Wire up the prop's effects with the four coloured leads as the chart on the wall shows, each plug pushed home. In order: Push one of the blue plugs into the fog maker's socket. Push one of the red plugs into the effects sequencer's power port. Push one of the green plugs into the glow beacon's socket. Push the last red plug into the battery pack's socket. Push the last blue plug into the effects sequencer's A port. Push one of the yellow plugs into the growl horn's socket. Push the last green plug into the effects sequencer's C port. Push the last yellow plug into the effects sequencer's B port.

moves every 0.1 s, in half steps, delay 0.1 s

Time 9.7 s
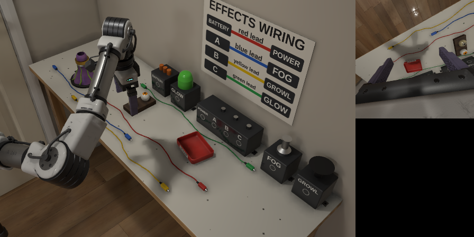C542 R461666455500600500455500589110e435649379

hold
B501498501
B503494504
B507487508
B510480511
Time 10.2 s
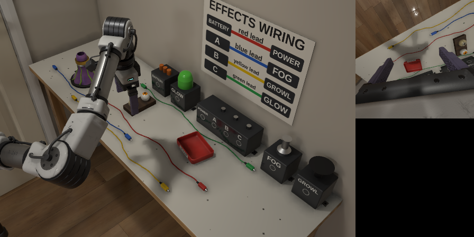C542 R461666456500600500454500589110e436649379

B513474515
B516470518
B519466521
B521462523
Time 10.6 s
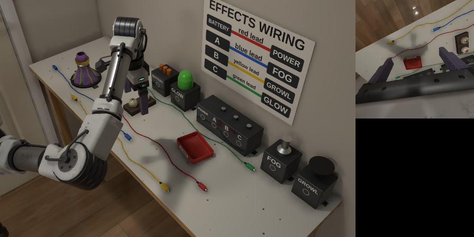C542 R469666455500600500450500587110e446649378

B522459524
B522458525
B522458526
B522458526
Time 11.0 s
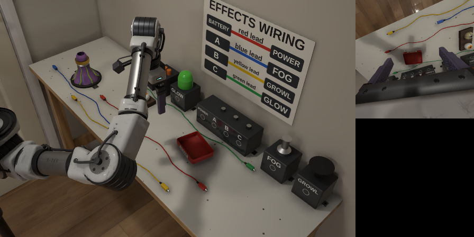C542 R480666456500600500444500583110e462649377

B522460524
B520463522
B518467520
B515471518
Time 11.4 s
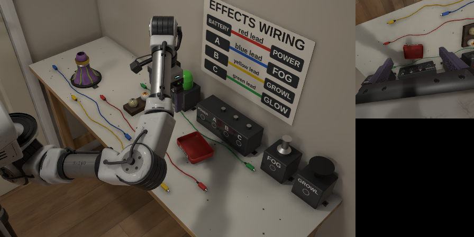C542 R491667458500600500438500579110e479649378

B512476514
B509482511
B506488507
hold
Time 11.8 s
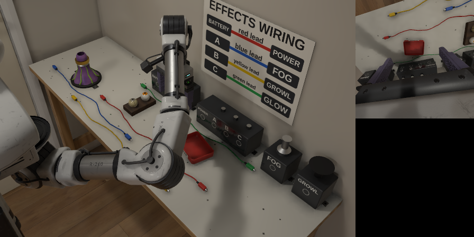C542 R497667459500600500435500576110e489649378

hold
hold
hold
hold
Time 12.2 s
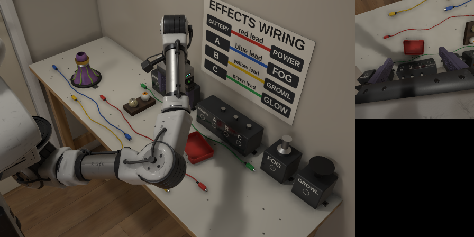C542 R497666459500600500435500576110e490649378

hold
hold
R492508518500506500500e496482505
R482518541501516502494e492462514
R471530568502528503500e487442529
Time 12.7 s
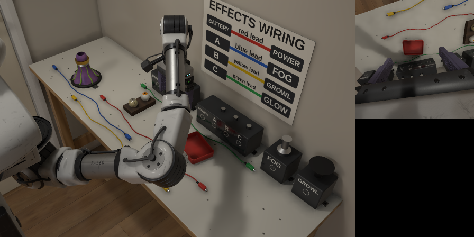C542 R496668461500600500437500578110e490648379

R466540588503538505484e495456550
R461544600503546505500e505478567
R459546603504552507474e509492574
R459546603506556506500e507498575
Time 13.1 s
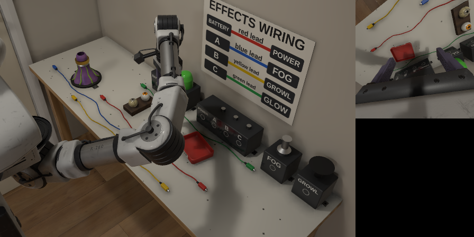C542 R489676479497600502462497592092e489639388

R462546601508556505490
R461546600508556505500e512530575
R460544598508556505491e508530577
R458544597509556504500
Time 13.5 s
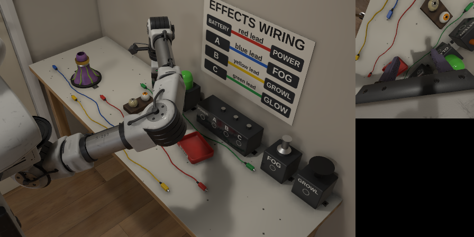C542 R481685500494600508502492600067e491641404

R459540596508556502491
R461540595510556501500
R462544597510556501490
R460546601510556501500e477502583
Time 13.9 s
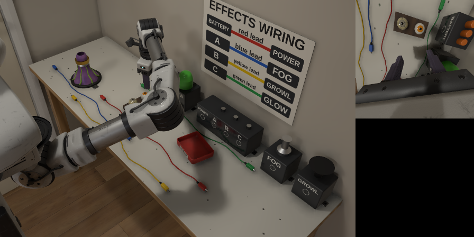C542 R472694520497599515541488590049e490643420

R459546603509556499489e468500591
R460546605508554498500e463506594
R461552602508552498491e458516594
R467562594508548498500e459524587
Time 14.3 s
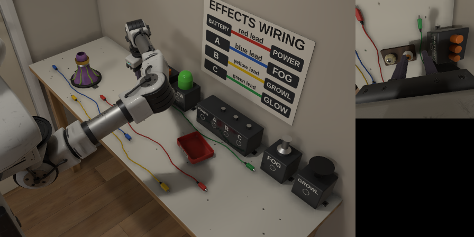C542 R464704541505598519572483567028e484645439

R473570581508542498500e455516578
R485564560505530497500e439464562
R496546540503520498500e434436546
R505520520503510498500e458454523
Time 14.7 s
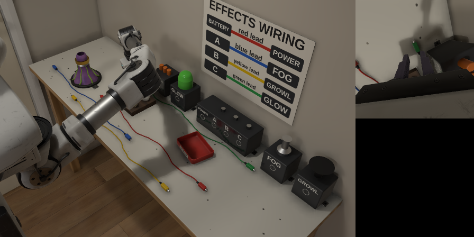C542 R460717556512597521587480546026e473645456

Re485484506
hold
hold
hold
hold
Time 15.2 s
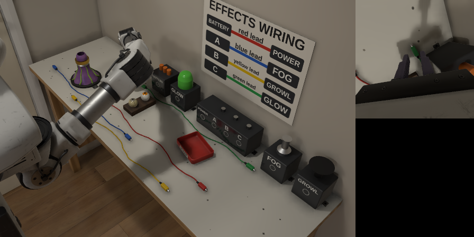C542 R460719557512597521588479543026e468639459

R504504502502492499503
R506508503502482496496
R508512502502474496500e518520492
R506514503504470495491e525528487
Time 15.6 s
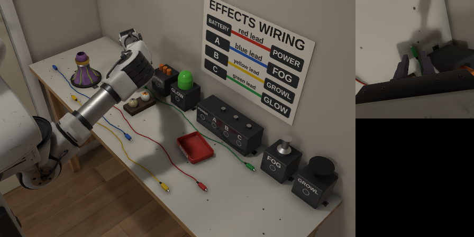C542 R461720558512596523584477550029e469640458

R505518504504474495500e522528489
R504520502502480496500
R501524502
R502526499
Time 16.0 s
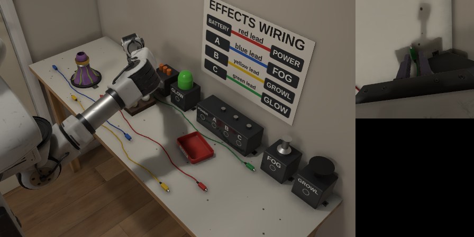C542 R462724558510596527573474563021e473645456

R500522500500500500500
R500514500500500500480
R501506502
hold
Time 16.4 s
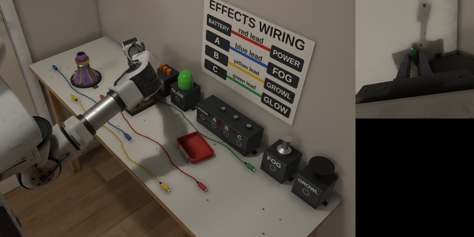C542 R462728558510596527573474563021e473647457

hold
hold
hold
R500498500
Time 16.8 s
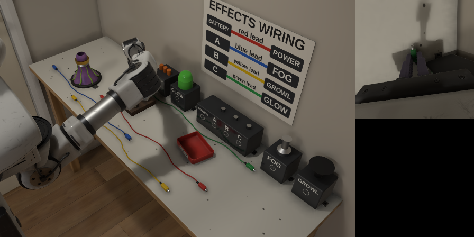C542 R462728558510596527573474563012e473647457

R495482496
R489462490
R481454483
R475464478
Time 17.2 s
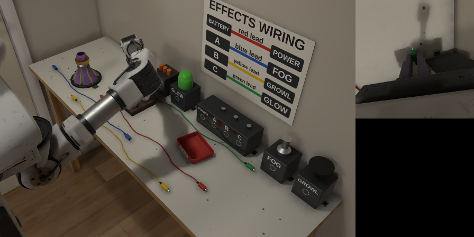C542 R461723557511596527573474563012e473645456

R482480485
hold
R499500498
R500500500
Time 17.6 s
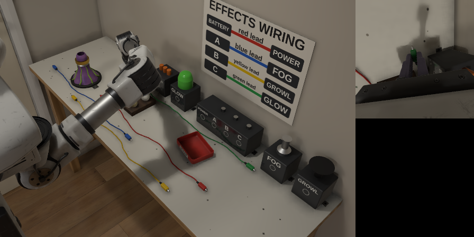C542 R458719555511596527573474563012e474641453

hold
R496502498496496505500
R491508493492492510500
R490514492486490515500
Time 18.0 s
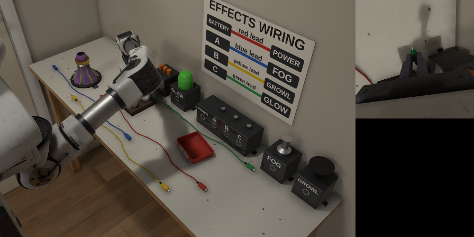C542 R457719554508596526573477565012e474642453

R490518492482490520500
R489522493484490516500
R491522493
R495522496497498502500
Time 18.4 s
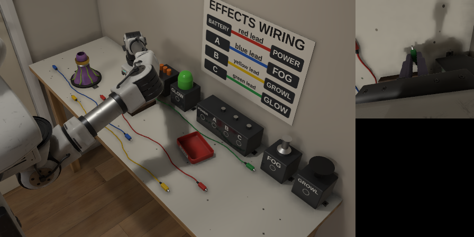C542 R455723552495599515570492571012e475649456

R499520498
R500518500
R500512500
hold
